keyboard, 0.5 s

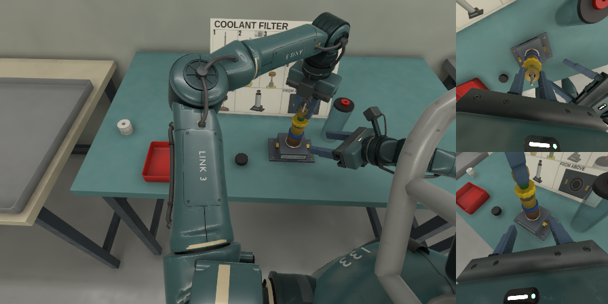R 252 517 420, -55 56 62, 74 -1 67, 66. L 197 458 480, 0 100 0, 79 0 -62, 27. Base. Camera 1483, 0 80 60, 100 0 0

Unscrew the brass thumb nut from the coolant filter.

L> f1 q60 x8
